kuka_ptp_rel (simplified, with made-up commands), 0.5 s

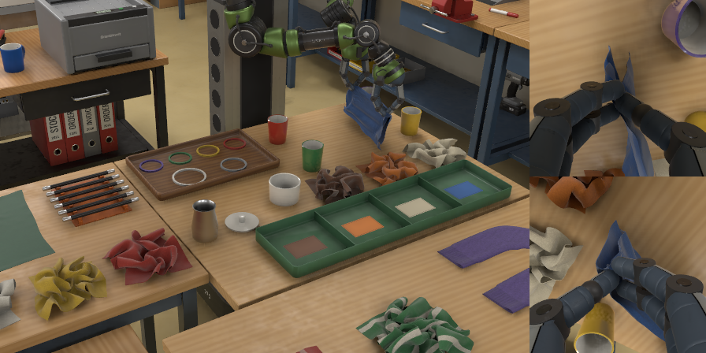R joints -49 8 94 -13 -61 -166, 433 148 125, 6 -2 -100, -80 -59 -4, 0, tips 0 -7 145, 12 4 146, -12 5 147. L joints -40 -36 132 -39 -103 -78, 233 180 125, 4 -4 -100, 38 92 -2, 0, tips 0 7 145, 12 -3 146, -12 -4 147. Torso joints 736. Base. Camera 1861 -1159 1003, -73 46 -50, 52 85 1

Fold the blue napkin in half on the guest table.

R: PTP_REL {A1 3.50, A2 -6.28, A3 10.82, A4 0.24, A5 -4.87, A6 1.16}
L: PTP_REL {A1 0.58, A2 -0.15, A3 3.01, A4 -1.69, A5 1.16, A6 -9.56}
L: GRIP(0.5)
